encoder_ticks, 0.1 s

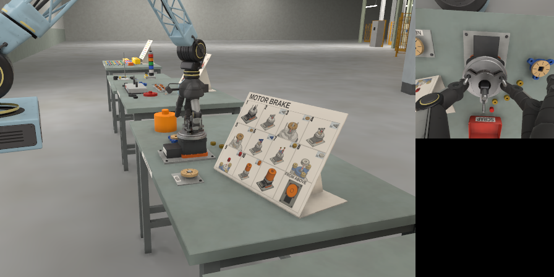R joints -2 40 18 102 -18 41 -53, 705 181 128, 0 0 -100, 13 99 0, 68, tips 0 -47 176, 30 125 157, 0 45 178, -30 125 157. Torso joints 530. Base. Camera 186 -1097 472, 40 87 -28, 91 -42 0
2025,2502,2257,3210,1843,2513,1450,68,0,-47,176,30,125,157,0,45,178,-30,125,157,530,0,0,2048

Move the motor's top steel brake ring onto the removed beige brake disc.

2025,2502,2256,3211,1842,2512,1450,66,0,-45,176,30,124,157,0,43,178,-30,125,157,530,0,0,2048
